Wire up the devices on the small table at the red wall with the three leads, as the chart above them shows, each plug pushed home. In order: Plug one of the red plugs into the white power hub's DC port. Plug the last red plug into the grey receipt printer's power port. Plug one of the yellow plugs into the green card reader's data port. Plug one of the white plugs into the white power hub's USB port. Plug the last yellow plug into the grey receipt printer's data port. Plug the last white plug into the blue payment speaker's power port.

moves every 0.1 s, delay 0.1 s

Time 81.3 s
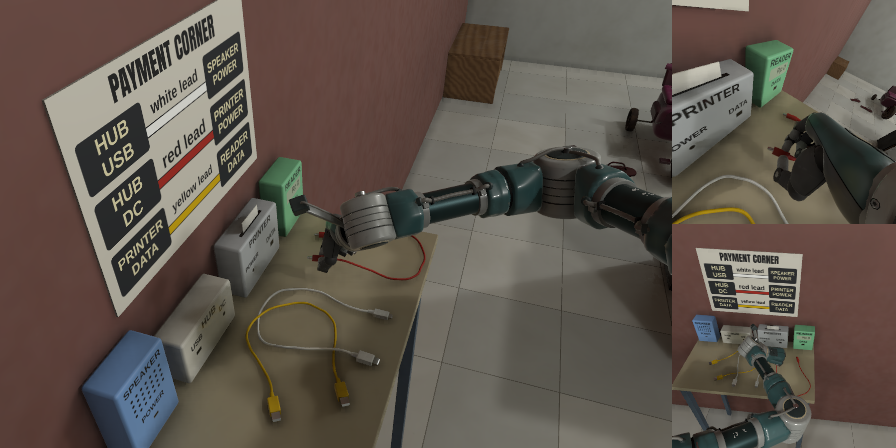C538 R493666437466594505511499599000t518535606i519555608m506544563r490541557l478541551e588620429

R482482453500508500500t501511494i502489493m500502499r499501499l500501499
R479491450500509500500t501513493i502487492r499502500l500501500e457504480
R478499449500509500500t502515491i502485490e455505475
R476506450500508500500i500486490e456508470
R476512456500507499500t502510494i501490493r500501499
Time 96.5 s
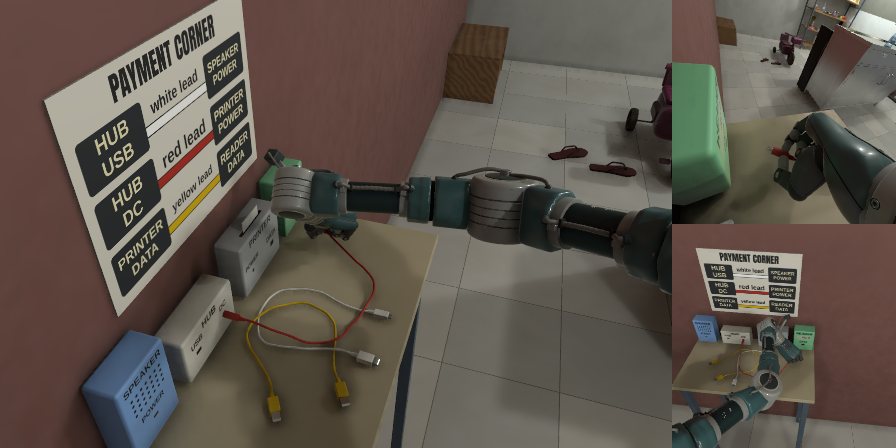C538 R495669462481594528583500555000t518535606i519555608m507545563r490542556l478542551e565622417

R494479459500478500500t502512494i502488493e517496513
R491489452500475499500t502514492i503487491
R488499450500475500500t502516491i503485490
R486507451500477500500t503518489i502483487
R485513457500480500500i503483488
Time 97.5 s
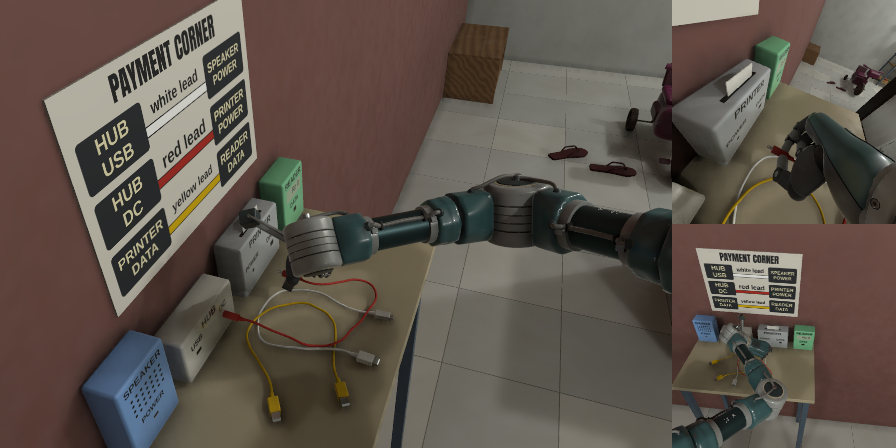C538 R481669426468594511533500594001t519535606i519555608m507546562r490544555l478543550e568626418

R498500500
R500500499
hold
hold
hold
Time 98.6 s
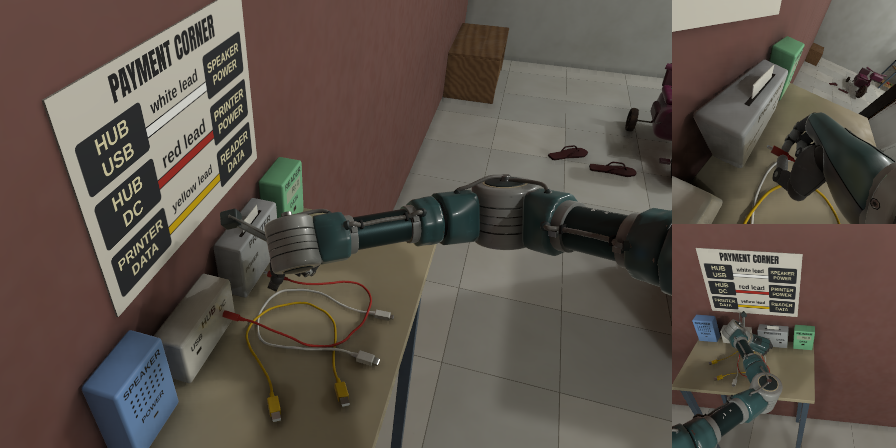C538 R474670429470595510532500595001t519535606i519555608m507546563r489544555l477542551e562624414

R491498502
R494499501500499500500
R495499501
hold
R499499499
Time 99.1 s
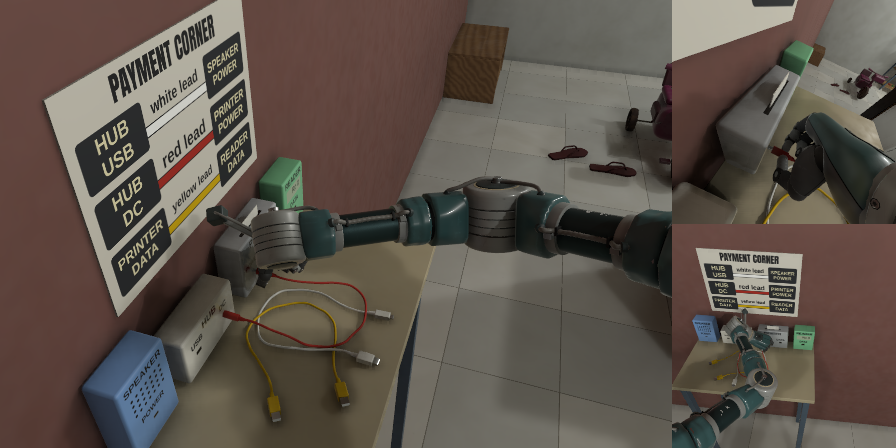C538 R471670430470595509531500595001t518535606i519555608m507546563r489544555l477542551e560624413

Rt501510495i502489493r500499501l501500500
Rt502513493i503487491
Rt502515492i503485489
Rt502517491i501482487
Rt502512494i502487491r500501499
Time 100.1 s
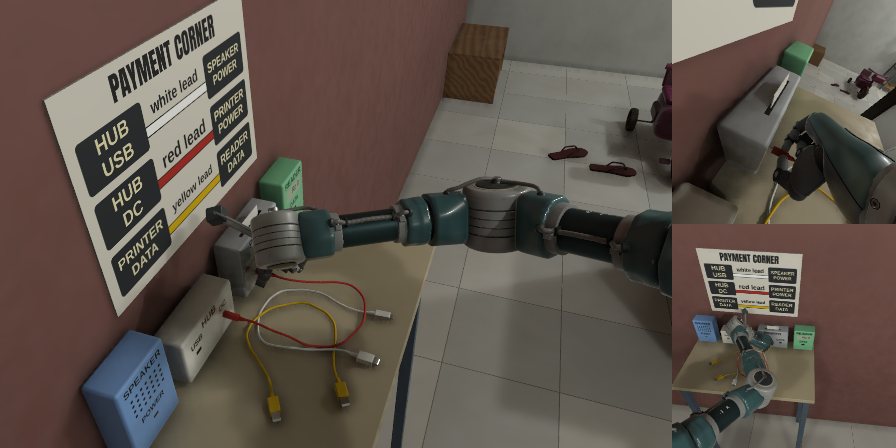C538 R470670430470595510532500595001t518535606i519555608m507546562r490544555l478542551e559624412

R495498500500501500500t502513493i503486490m500500501
R496498501t503515492i504484489
R495498500500501500500t503517490i503482487
R495498500t504519489i505481486
hold
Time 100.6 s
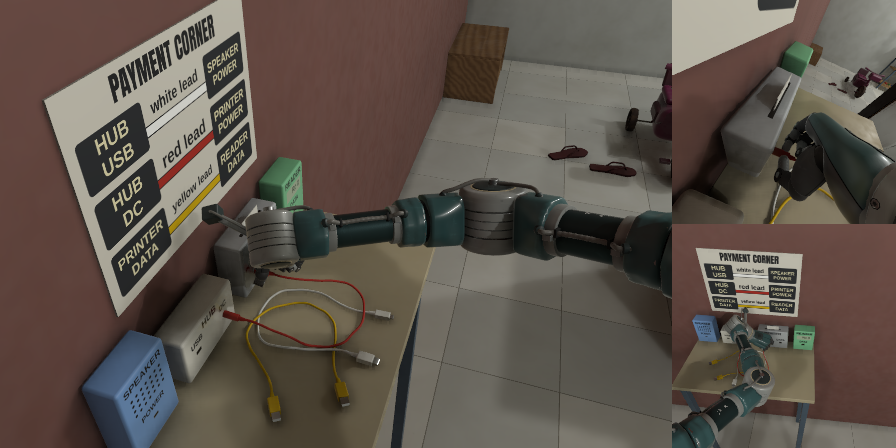C538 R469670431471595510534500594000t517535606i519555608m507545563r490544555l478542551e557623411

hold
R498499499
R498500499
R497499500
hold
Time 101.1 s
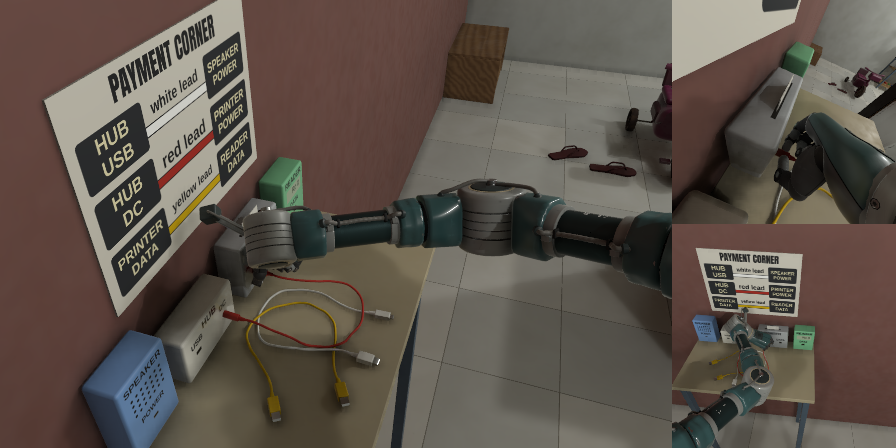C538 R469670431471595510534500594000t517535606i519555608m507545563r490544555l478542551e557623410

hold
R501499499
R501498498500499501500
R502499498500498500500
R503499497t504517490i504483487
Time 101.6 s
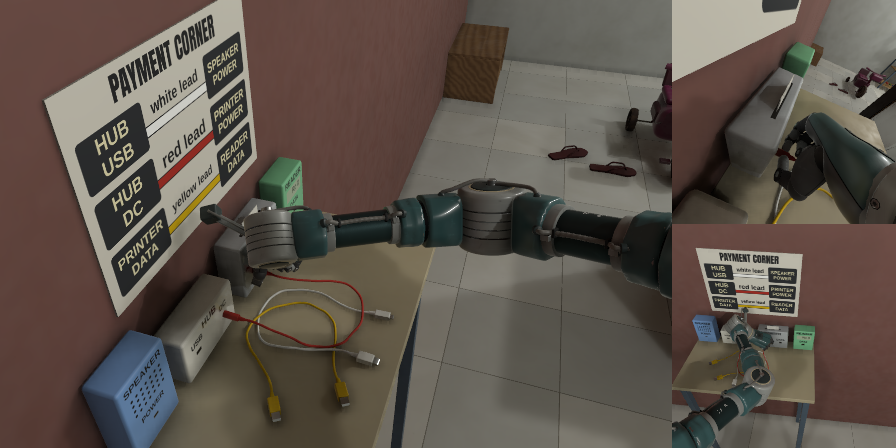C538 R469670431470595510532500595000t517535606i519555608m507545563r490544555l478542551e558624411

R503499497i504483488
Rt502513493i503486490
R502498498t502515492i504484489
Rt502517490i504482487
Rt502514492i503486490
Rt500505498i501495497
Rt500499500i500501500
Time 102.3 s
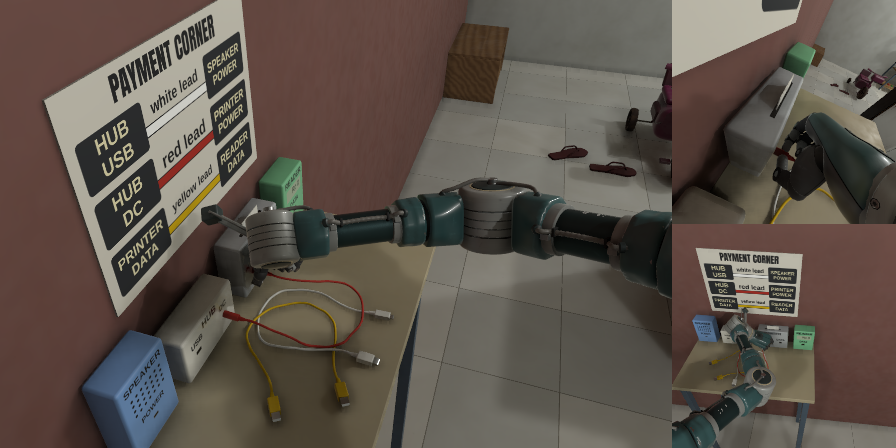C538 R469670431471595510532500595000t519535606i519555608m507545563r490544555l478542551e558624412

Rt500498500
Rt500498500i500502500
Rt500497500i500502500
R501500499t499495500i499507500m500499502r500499501l500499501
Rt499490501i499512499m500499505r500497503
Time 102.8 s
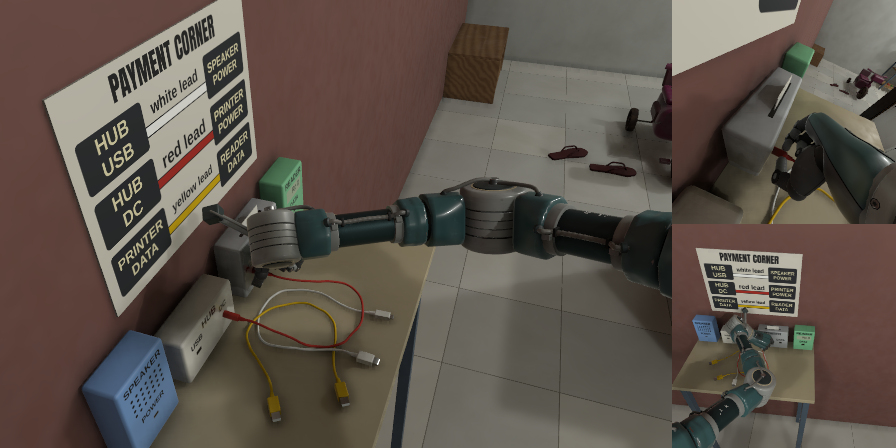C538 R469669430471595510532500595007t519531606i518560608m507545563r490543556l478541551e558624412

Rt499493501i499510499m500500506r500499505l500499504
Rt499497500m500500506r500497505
Rm500500506r500499506l501499506
Rm500499505r500499505
R501498499l501499504
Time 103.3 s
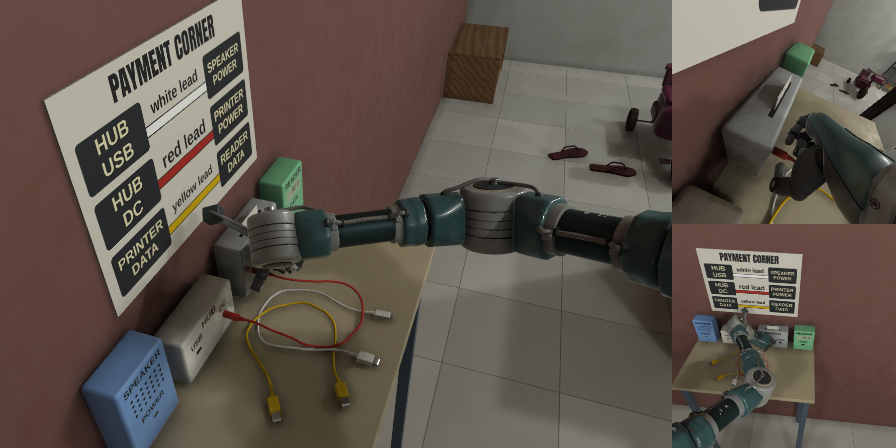C538 R469670430471595510532500595017t517524607i517569607m507544573r490540564l478540557e559624412

R505491497500499500500r500500502
R509483495500498500500
R513474489500493500500r500500501
R516470482500486501500
R515475478500478501500
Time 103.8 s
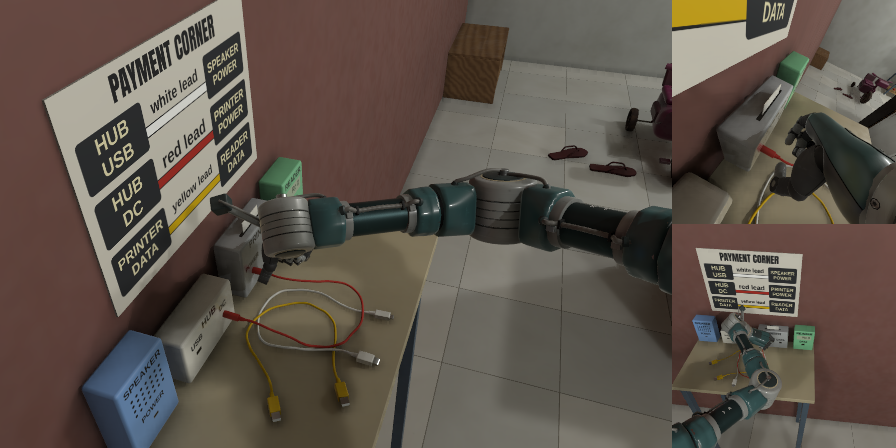C538 R474659426469595506521500598017t517524606i517569607m507544574r490540566l479539559e565621418

R512485476500472500500e527493519
R508491475500470501500e526493517
R506493475500470501500
R506494475500469501500
R506494475499469501500
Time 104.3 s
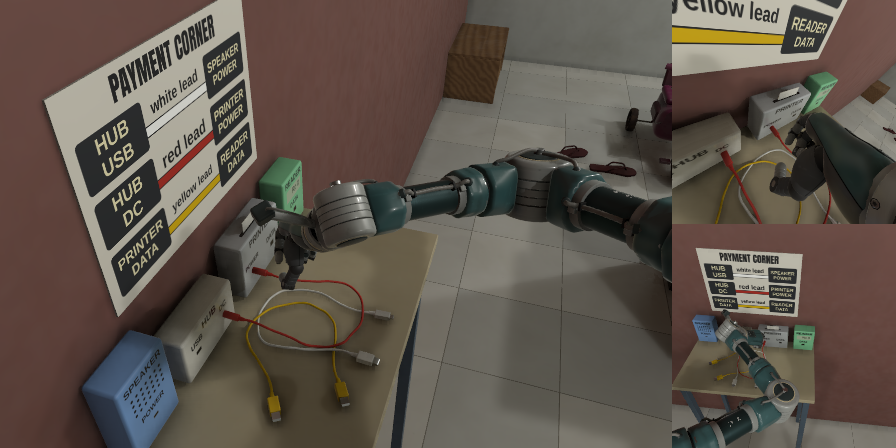C538 R479654413469594489466499594017t517525606i517569607m507544574r490540566l479539559e579619426

R505496476499470501500
R503497477499470501500
R500500477499470500500e513494506
R498502477499469500500e506495503
R495504478500469500500
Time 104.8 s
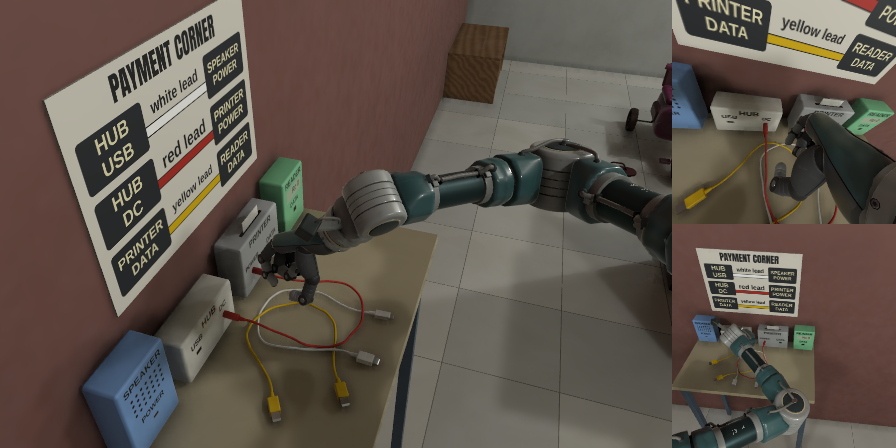C538 R480653399480594473420500560017t517525606i517569607m507544574r490540566l479539559e587617429

R493506479500470501500
R492508479499470501500
R492508479499470500500
R492508479500470500500
R491507478500471500500
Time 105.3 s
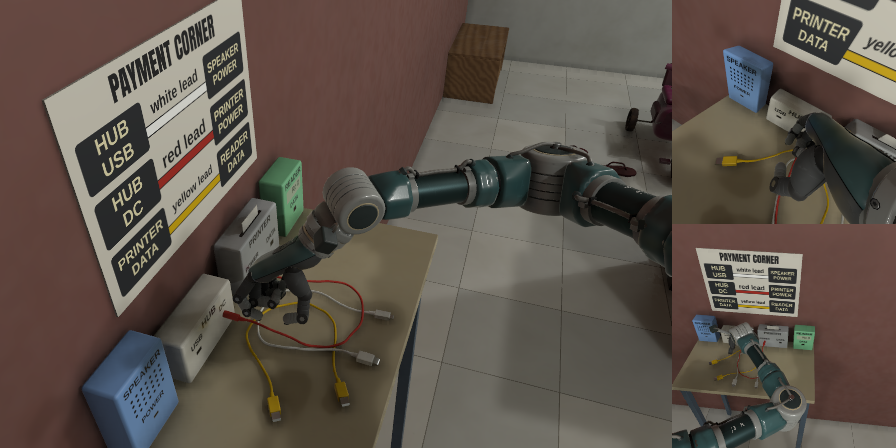C538 R476658388498594466400500507017t517525606i517569607m507544574r490540566l479539559e581619427

R493507481500474500500
R495506484500479501500
R497504489500486501500
R499502493500491500500
R500500496501495500500
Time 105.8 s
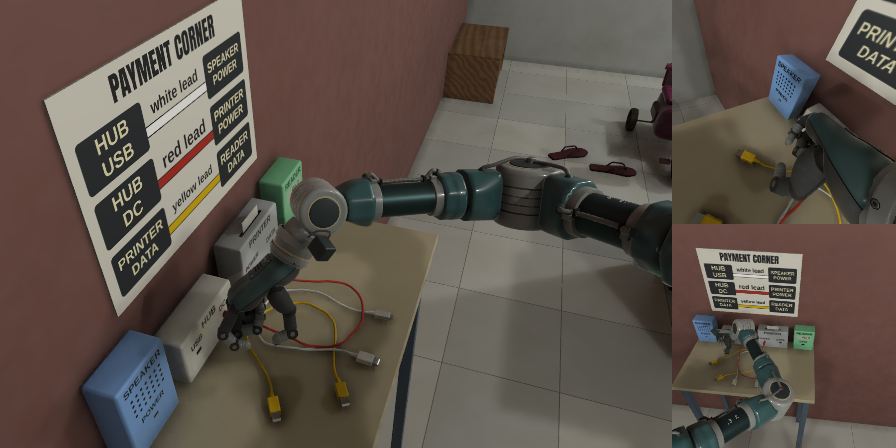C538 R474660381509594467404500473017t517525606i517569607m507544574r490540566l479539559e572621422

R500500497
R500500498500499500500
hold
hold
hold
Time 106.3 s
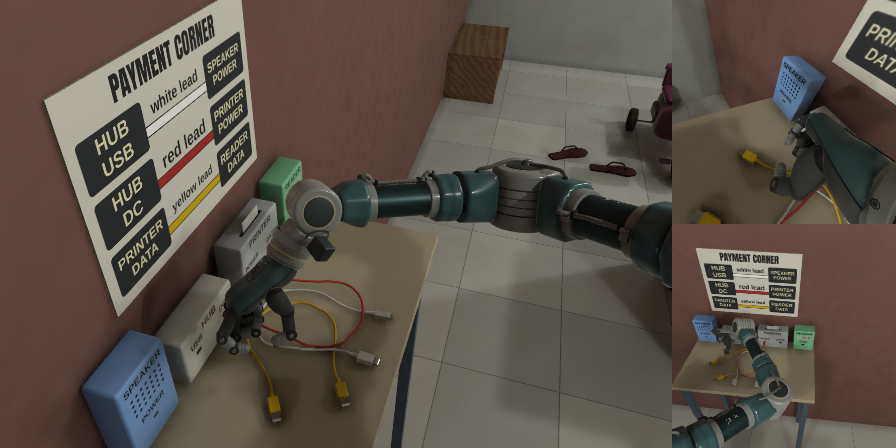C538 R474661381510594467404500470017t517525606i517569607m507544574r490540566l479539559e572622421

hold
R503505492500501500500t499499500i499501500
R506512485500502500500
R509520477501503500500t500499500e505505501
R510525474501504500500e505508500
R508526479500503500500
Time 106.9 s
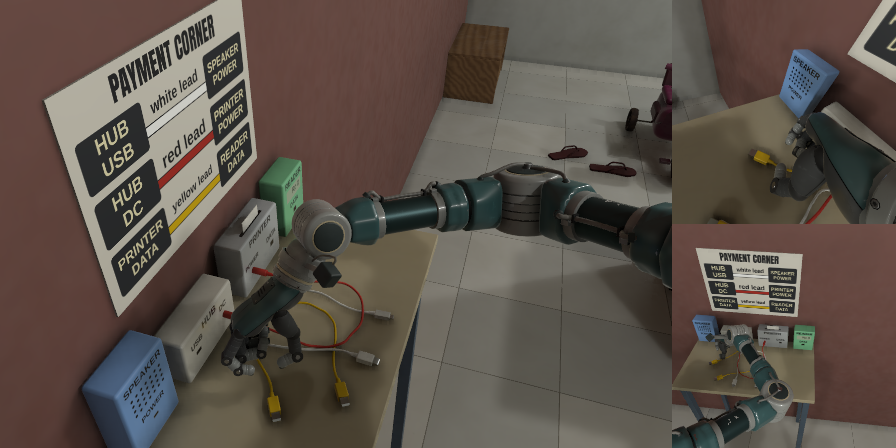C538 R477669373509594467403500475019t517524606i517570607m507544574r490540566l479539559e574624422

R505524487500502500500
R502518495
R501512498
R500507499
R500504499
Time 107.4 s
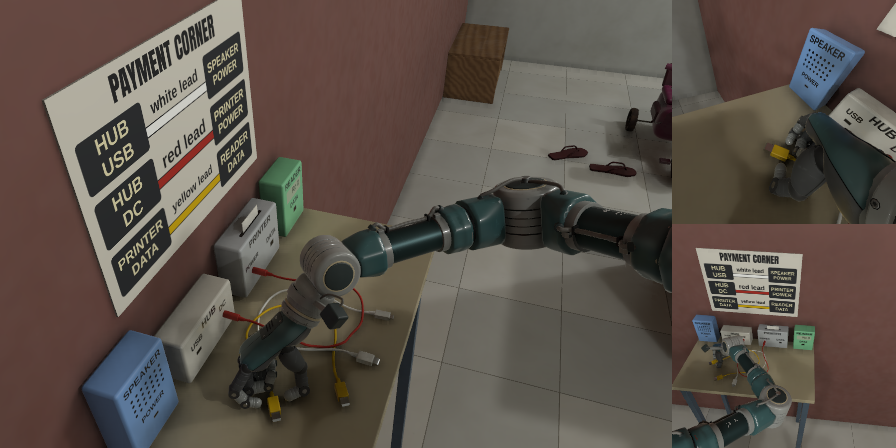C538 R478678370508594467403500476019t517524606i517570607m507544574r490540566l479539559e574629420

hold
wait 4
Rt500505500i500495500
hold
hold
Ri500495500
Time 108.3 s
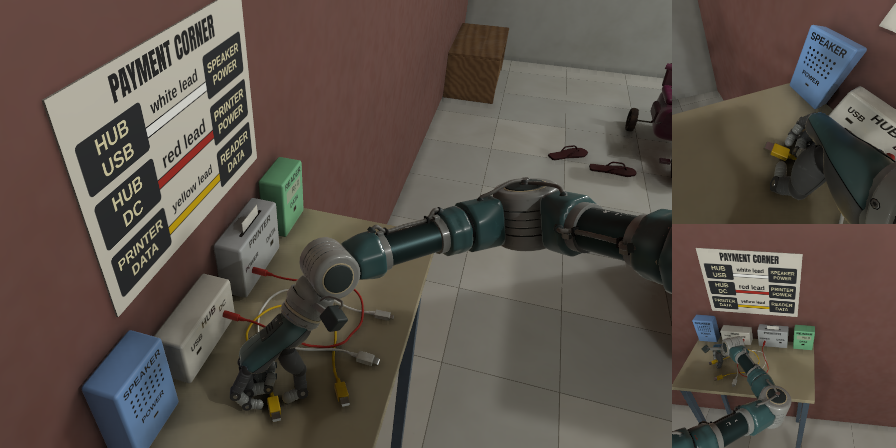C538 R478678370508594467403500476013t517527606i517566608m507544574r490540566l479539559e574629420

Rt500501500
Rt500502500i500495500
Rt501503500i501495500
Rt501504500i501495500
Rt500504500i500495500
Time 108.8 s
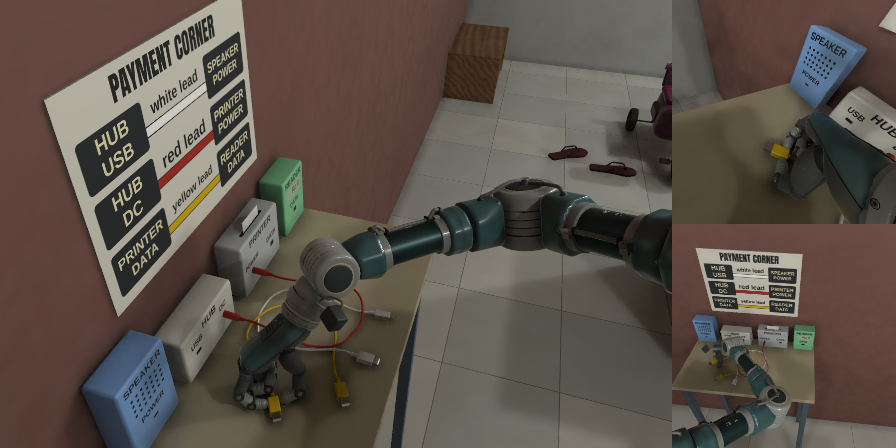C538 R477678370508594467403500476006t517531607i518560608m507544574r490540566l479539559e574629420

Rt500503498i500497498
Rt501511494i502490493m500500498r500500497l500500498
Rt502518489i504483488m500500497l501500497
Rt502519489i504481487m500500497r500500497
Rt502521488i504479486m500500497r500500497l501501497
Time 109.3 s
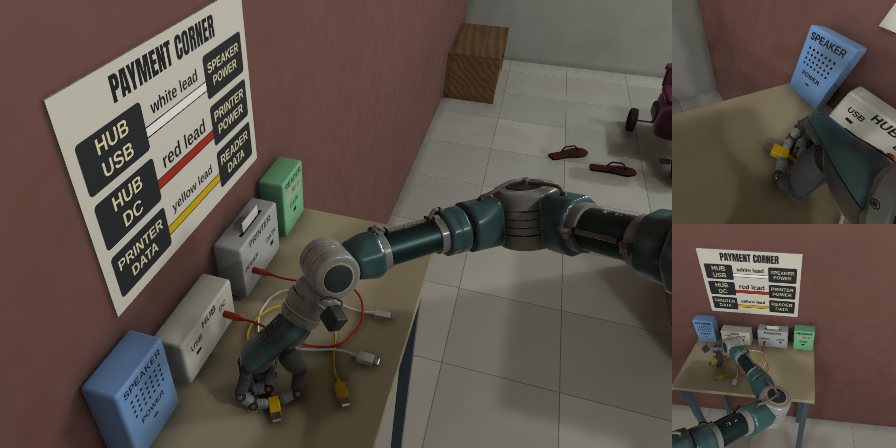C538 R477678370508594467403500476004t518532606i518559608m507544572r490540563l479539557e574629420

Rm500500497r500500497
Ri504479486m500500497r500500497l500500498
Rm500500497r500501497l500500498
R501495498
R501487496m500500497r500501497l500501498
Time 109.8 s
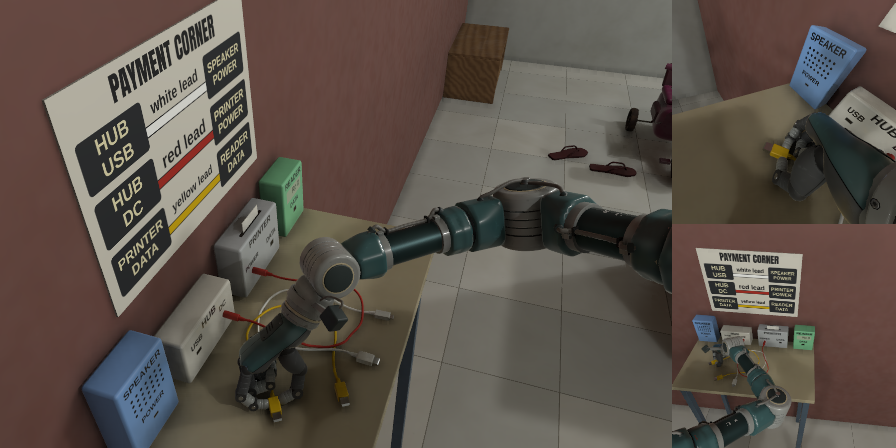C538 R478678370508594467403500476004t518533607i518559609m507544567r490540559l479540554e574629420

R500475493
R500464490m500500497r500501498l500501498
R500457489e494481504
R501454489500501500500e493477504
R501452490500504500500m500501499r499502499l500501500
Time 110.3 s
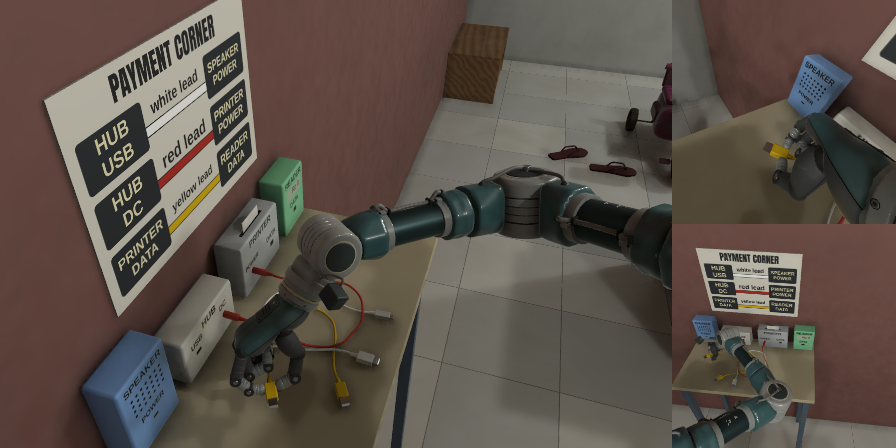C538 R477661366508594467403500477004t518533607i518559609m507544563r490542556l478541551e572620422

R501450492500508500500
R501448494500513500500
R502445496500518500500
R502444498500523500500
R502443499500526500500
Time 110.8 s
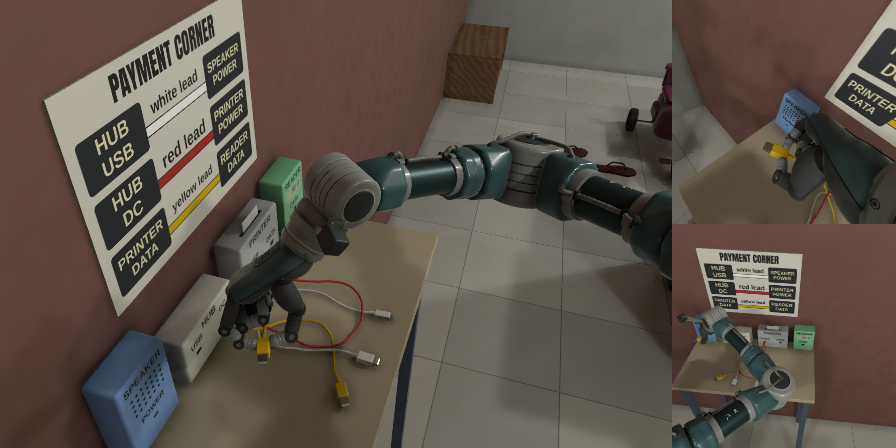C538 R478633363499594466400500501004t518533607i518559609m507545563r489543556l478542551e570607424

R503442500500527500500e490463497
R503443502500529499500
R506453513500529499500
R510468530500529500500
R514486544500527500500
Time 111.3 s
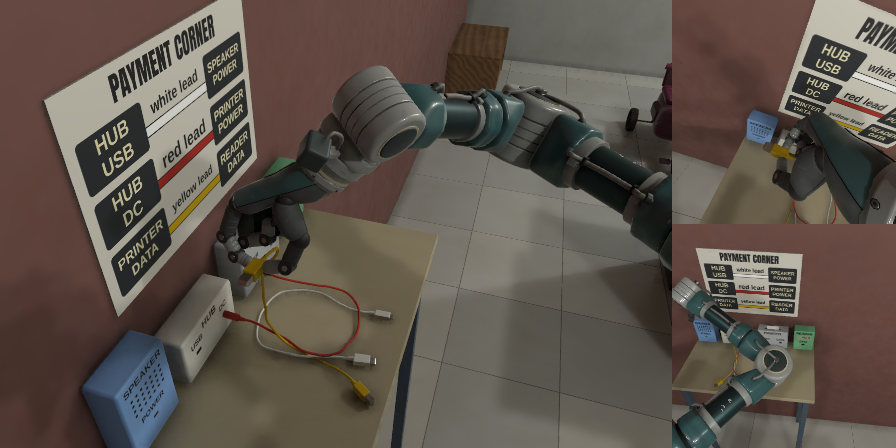C538 R479604368482594471414500551004t518533607i518559609m507545563r489543556l478542551e567590423

R515502550500521500500
R515512551500518499500e528506515
R516516550501517499500e531506515
R516516550501516500500e530509513
R515517551500516500500e529509511
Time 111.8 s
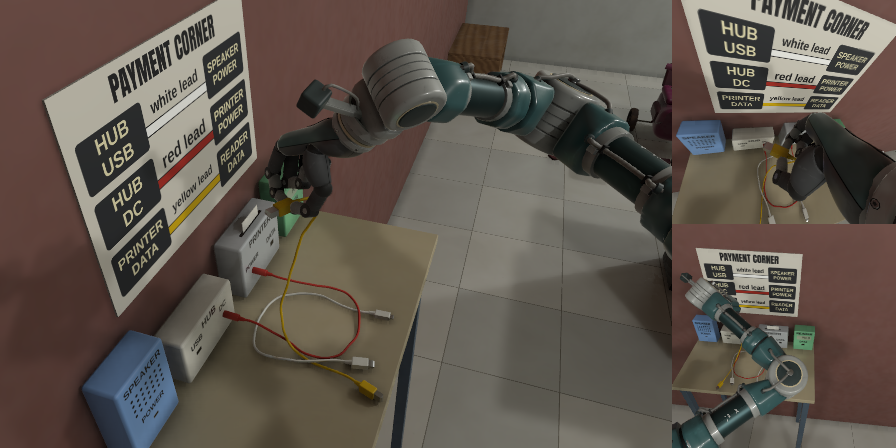C538 R487608397472594479440500580004t518533607i518559609m507545563r489543556l478542551e583592430

R514519551500517500500
R513522549501517500500
R512526546501517500500
R510530544500517500500
R509533542500517500500
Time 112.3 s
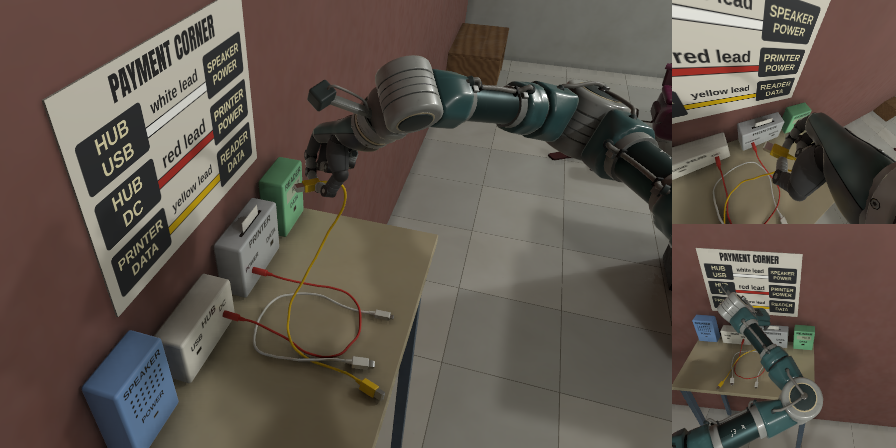C538 R494620425467594489469500595004t518533607i518559609m507545563r489543556l478542551e595598434

R508536541501517500500e511509502
R508536541501517500500
R508535541500517500500
R508536541500517499500
R507537540501517500500
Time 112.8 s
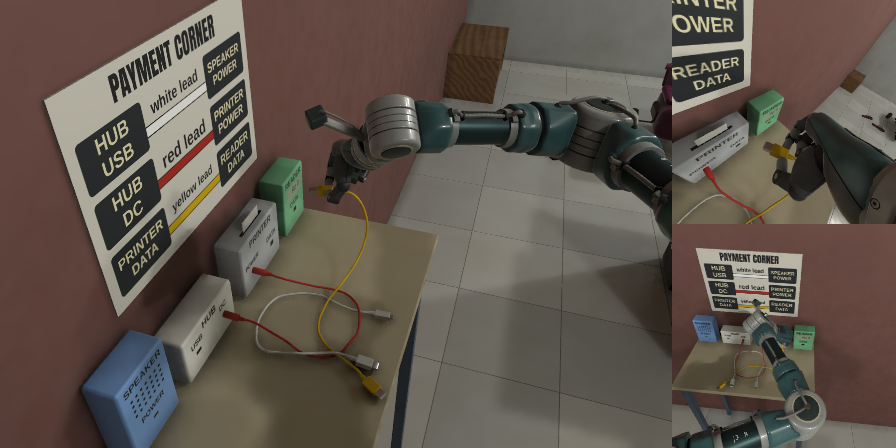C538 R499640449466594499500501600004t518533607i518559609m507545563r489543556l478542551e598604434

R506538538501516500500
R505540535501516500500
R500539529501514500500e484512495
R495536522500511500500
R493527514500507501500
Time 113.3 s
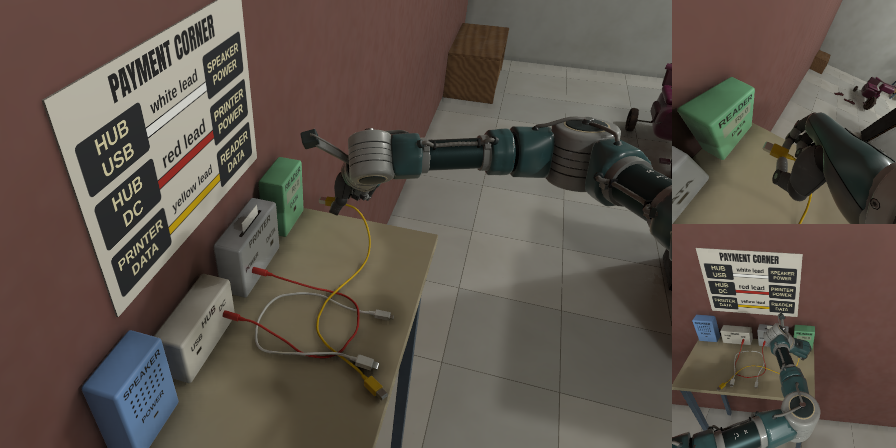C538 R500662469467594510528500596004t518533607i518559609m507545563r489543556l478542551e591611432

R494518506
R495509501501501500500
R497504499
R498502499
hold
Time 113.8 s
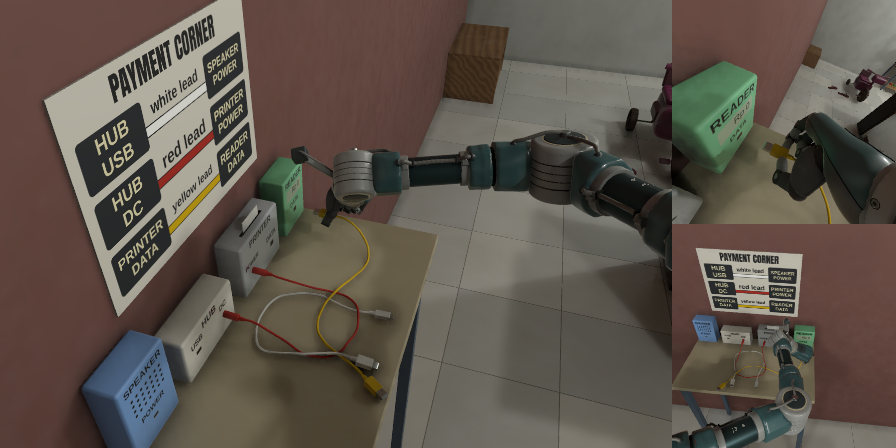C538 R498670472468594511533500594004t518533607i518559609m507545563r489543556l478542551e587614430

hold
hold
hold
hold
R494498500
R487498502
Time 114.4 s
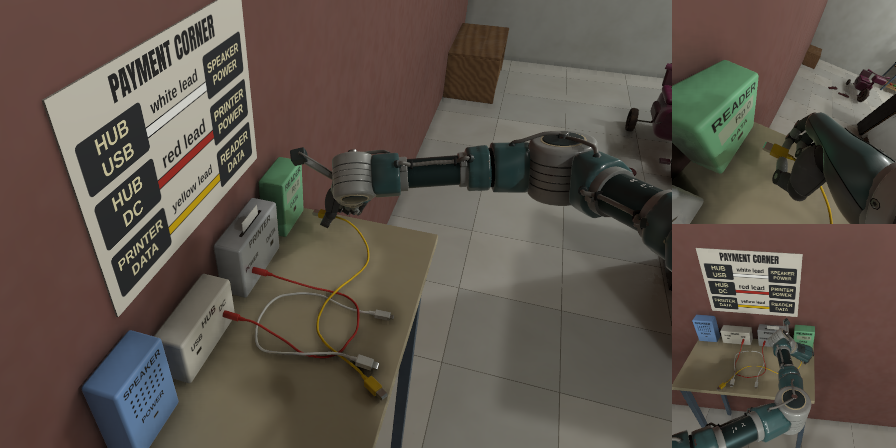C538 R497670473468594511533500594004t518533607i518559609m507545563r489543556l478542551e586614430

R483498503
R483498504
R487498503i505479484
R491498502
R494498501
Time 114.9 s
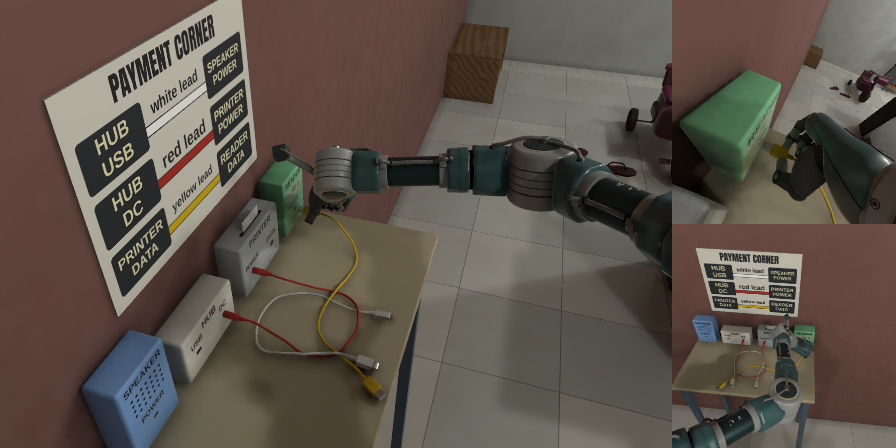C538 R489669475468594511533500594004t518533607i518559609m507545563r489543556l478542551e577615426

R495499500
hold
hold
hold
hold
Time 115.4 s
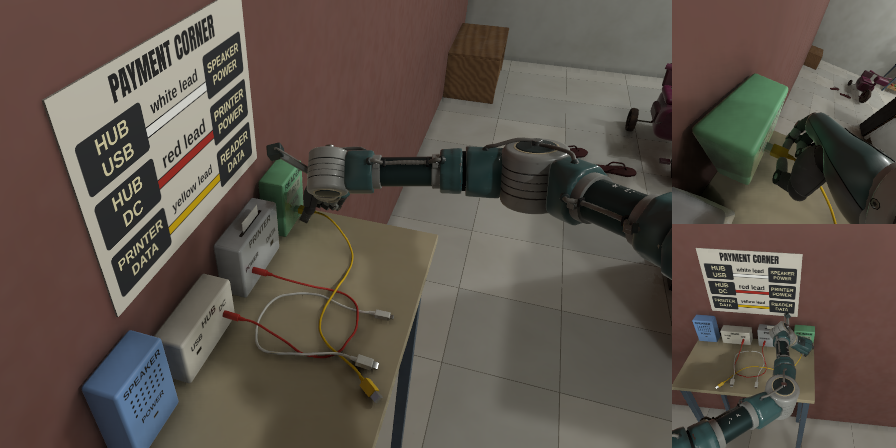C538 R487669476468594511533500594004t518533607i518559609m507545563r489543556l478542551e576615425

hold
hold
hold
hold
R498499499500501500500
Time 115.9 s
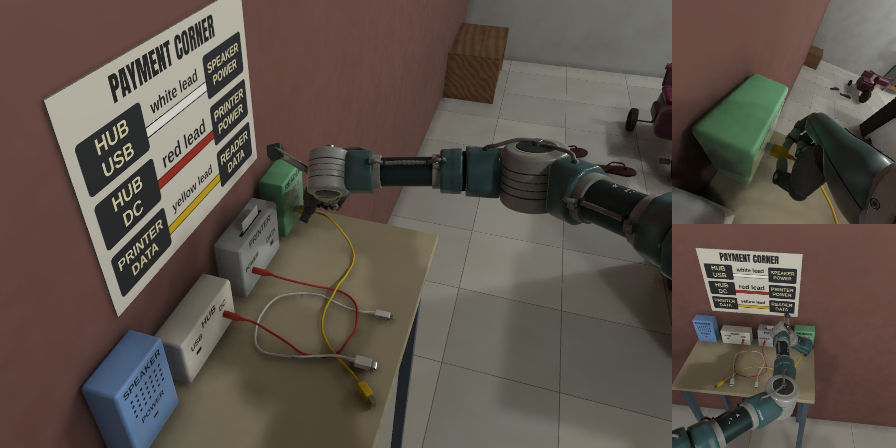C538 R487669476468594511533500594004t518533607i518559609m507545563r489543556l478542551e576615425

R495499500500503500500
R494498500500504500500
R496498500500504500500
R495498499500505501500
R494498498501505501500
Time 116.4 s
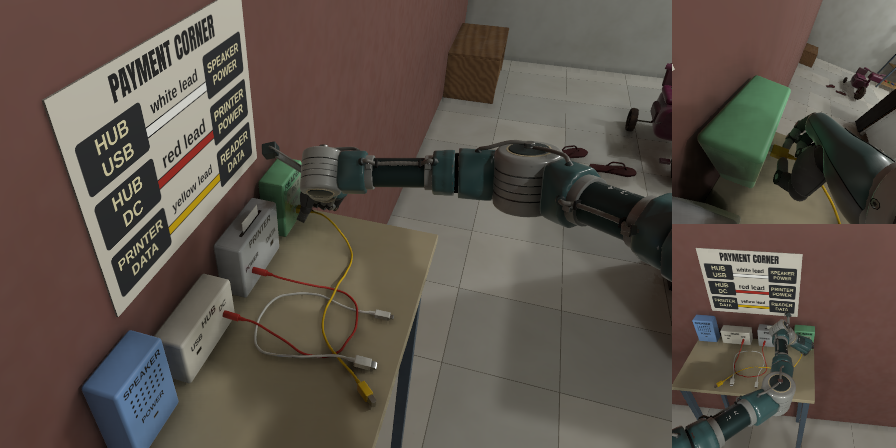C538 R486670476469594513539500592004t516533607i518559609m507545563r489543556l478542551e571615423

R494498498501503500500
R496497498500501500500
R497497498
R497498499
R497498499
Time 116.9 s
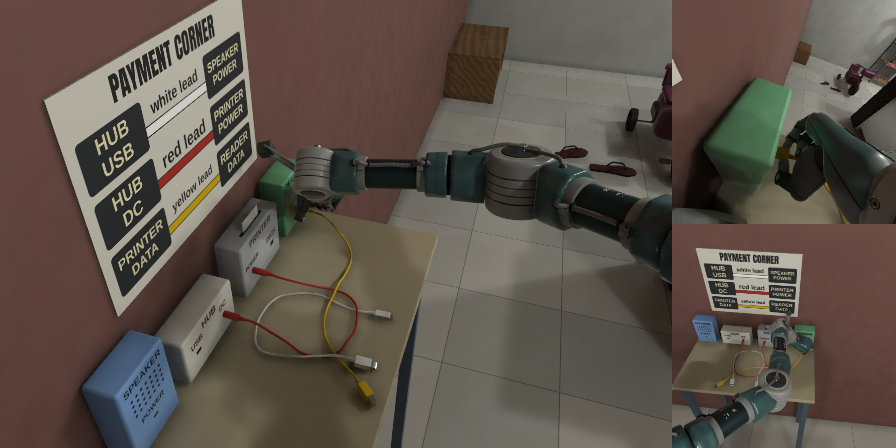C538 R485669477469594515543500590004t515533607i518559609m507545563r489543556l478542551e569615422

R497498500
R497499500
R496499499
R496499498t506519489
hold
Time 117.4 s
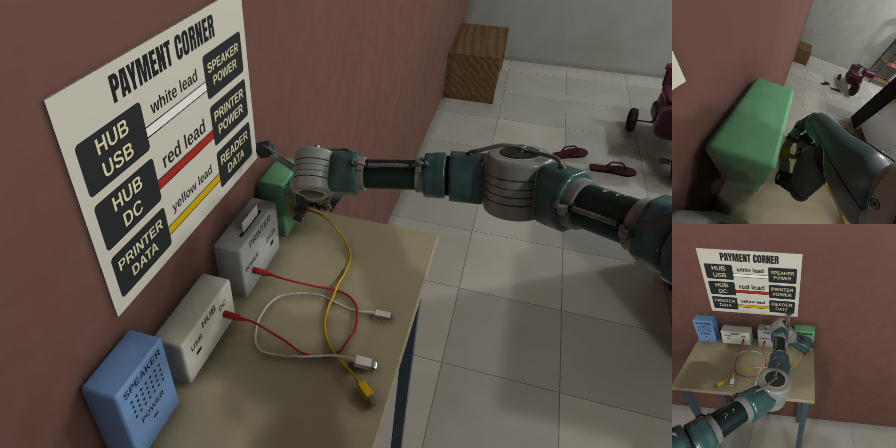C538 R484670477469594515543500590003t515534606i518559608m507545563r489543556l478542551e568615421

R496498498
hold
R496498499
hold
hold
R496498500
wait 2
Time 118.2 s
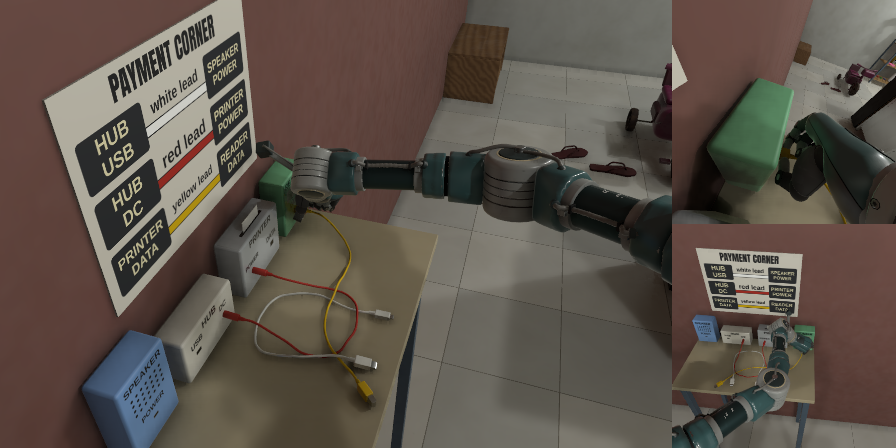C538 R484670477469594515543500590004t515533606i518559609m507545563r489543556l478542551e567615421

R500498499500497500500
R501498498500494500500
R502498497500493500500
R504498497500493500500
hold
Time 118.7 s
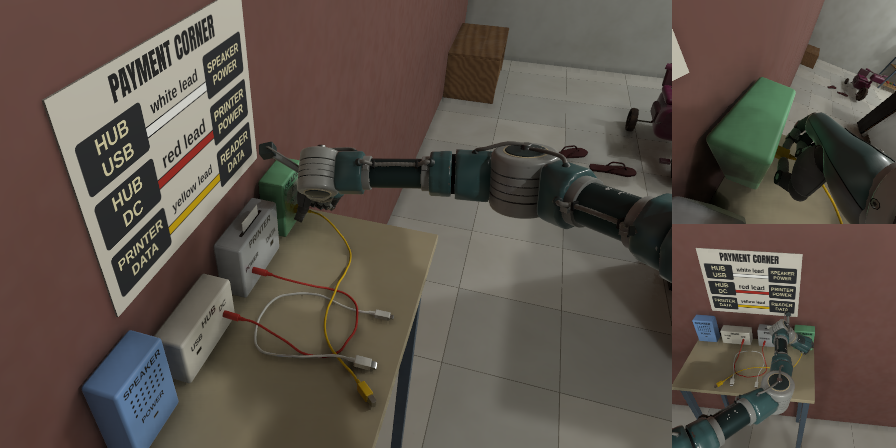C538 R484670477468594512534500594004t517533607i518559609m507545563r489543556l478542551e572615424

R503498497500499500500
hold
hold
hold
hold
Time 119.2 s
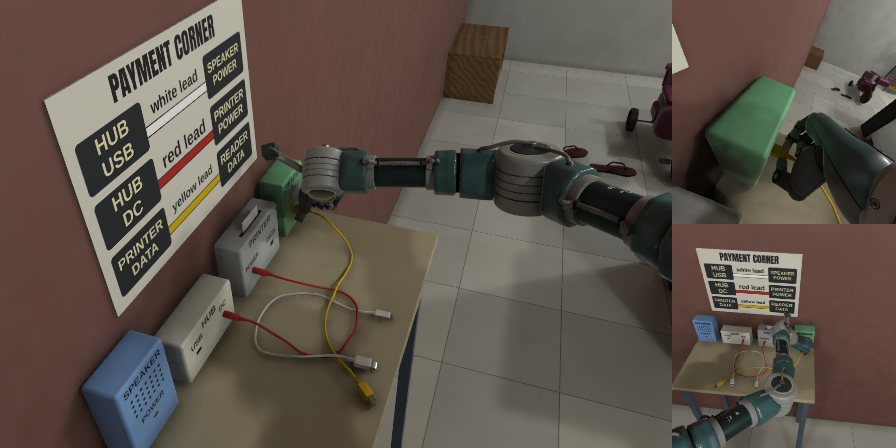C538 R485670476468594512533500595004t518533607i518558608m507545563r489543556l478542551e573615424

Rt502516492i503484489
Rt501506498i501494497
Rt500499500i499500500
Ri499501500
Rt500498500i500502500
Rt500497500i500502499
Rt499494500i499507499m500500502r500499501l500499501
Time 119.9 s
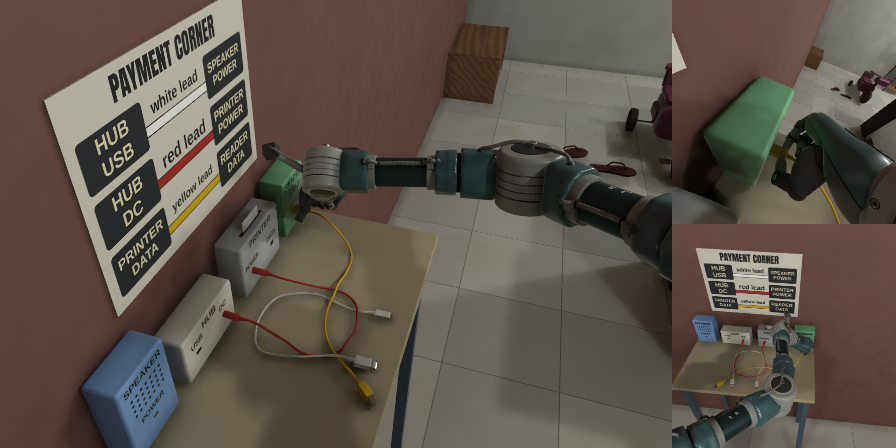C538 R485669476468594512533500594007t519530607i518560609m507545563r489543556l478542551e574615424

Rt499492499i499509499m500499506r500500503l500500503
Rt499496499m500498507r500499504l500499504
Rm500499507r501497505l501498506
Rt499501500m499500506r500498506
Rr500500503l501500502
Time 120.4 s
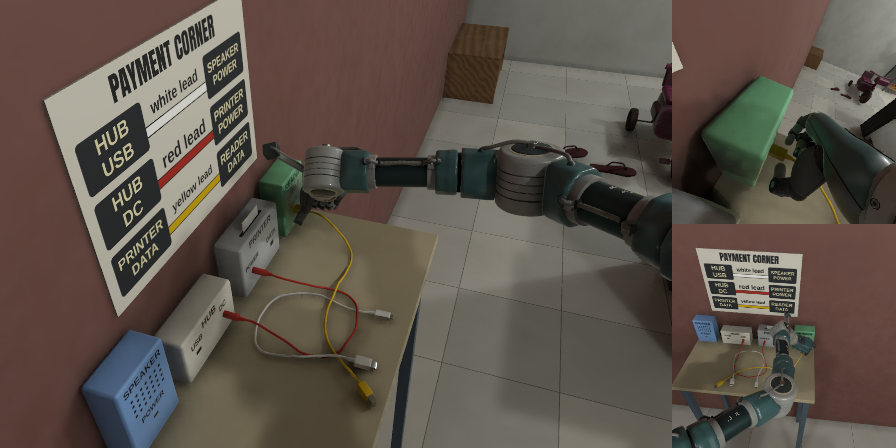C538 R485669476468594512533500594017t518524606i517569607m507543571r490541561l478540556e574615424

R501497498r500501503l500500502
R504491497500499500500m500500501r500500502
R509483495500498500500
R515475488500493500500l501499501
R519471481500485500500
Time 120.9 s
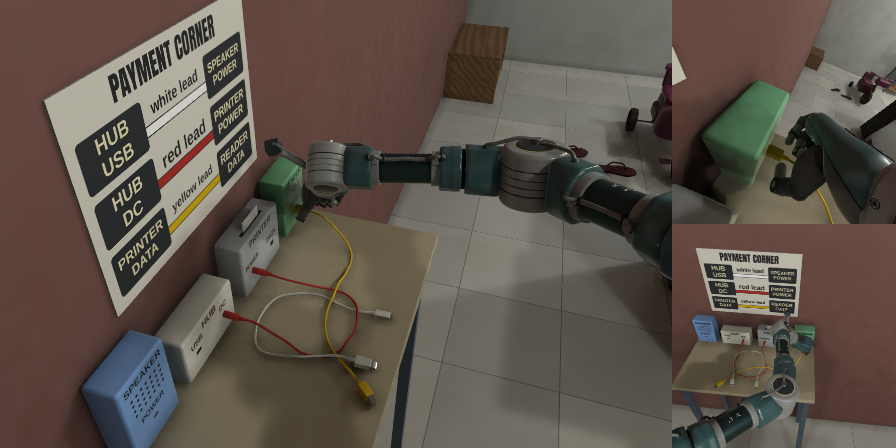C538 R488665475467594511530500595017t517524607i517570607m506543574r490541565l478540559e580613428

R518476475500477500500r500500501
R515484471499472500500e542490513
R511491470499469500500
R509494470500469500500
R508495470500469500500
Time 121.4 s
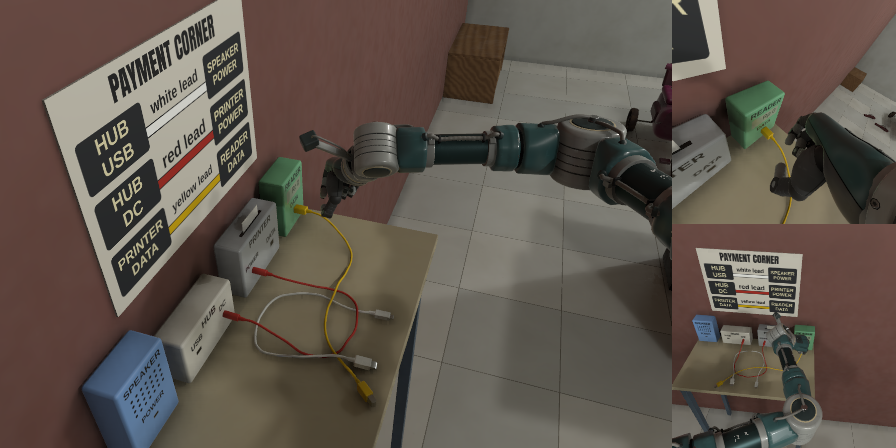C538 R496655460466594494483500599017t517524607i517570607m506543574r490540566l479539560e602609434

R508495470499469500500
R509495470499469500500
R509495470500469500500
R509495470500468501500
R508496470499468501500e512495500
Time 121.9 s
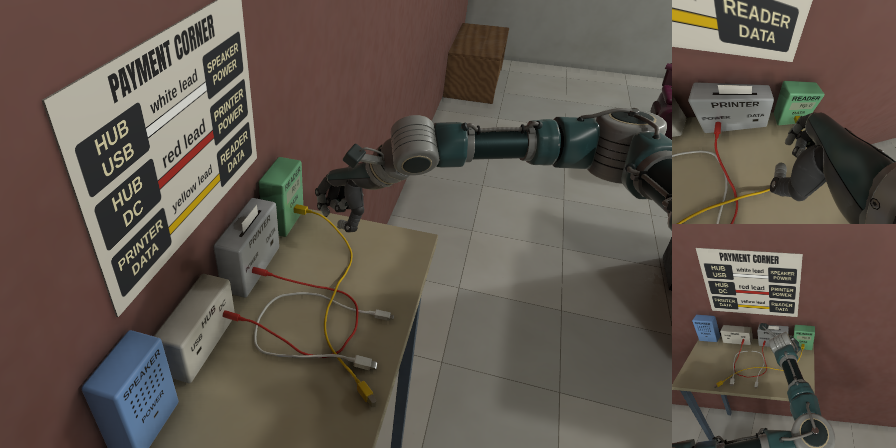C538 R500653444475594477432500573017t517524607i517570607m506543574r490540566l479539560e614607435

R507497472499469500500
R505498472500470500500
R503500471500469500500
R500501471500469500500
R498503472499469500500
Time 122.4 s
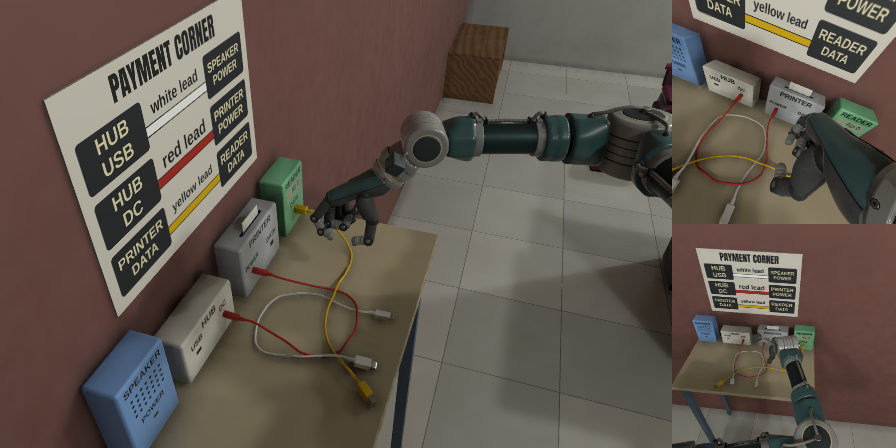C538 R503652428492594467403500523017t517524607i517570607m506543574r490540566l479539560e613607435

R497505472499469500500
R496505473500469500500
R495505472500469501500e469507496
R495506472500469500500
R496505473501469500500
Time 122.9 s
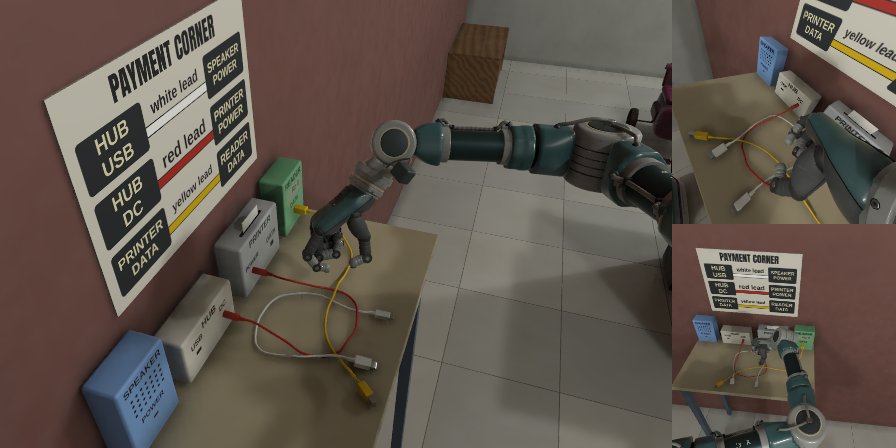C538 R502655414512594467406500465017t517524607i517570607m506543574r490540566l479539560e597612433

R496505472500470500500
R496505472500470500500
R497506472500469500500
R497505472500470500500
R497505475500474500500e467500485
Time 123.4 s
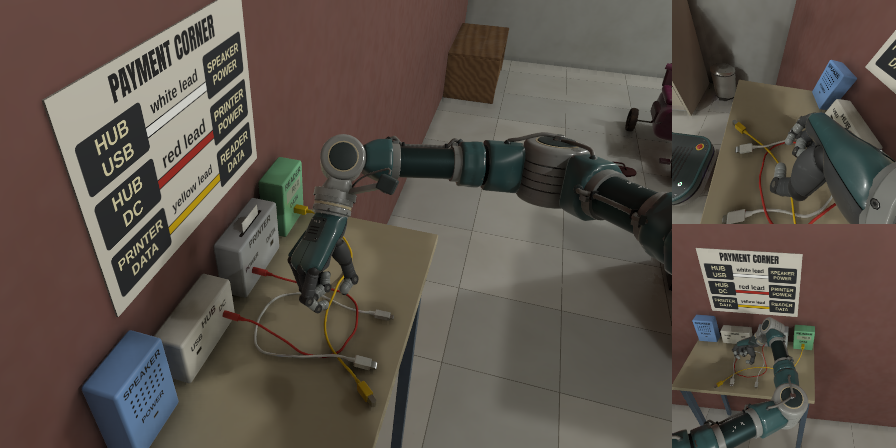C538 R500659399528594479441499419017t517524607i517570607m506543574r490540566l479539560e577616426

R498504479501479500500
R499502486501486500500
R500501491500492500500
R500500495500495500500
R500500496
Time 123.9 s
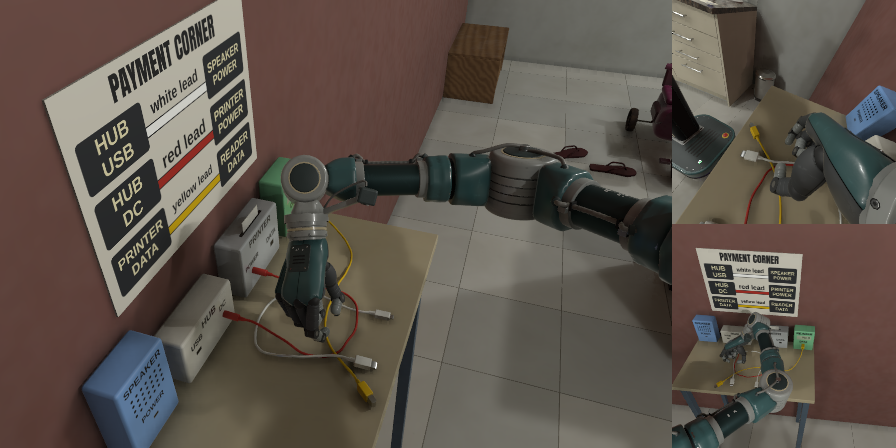C538 R499660392532594488467500406017t517524607i517570607m506543574r490540566l479539560e569616422

R500500497500499500500
hold
hold
hold
hold
R508505496500498500500
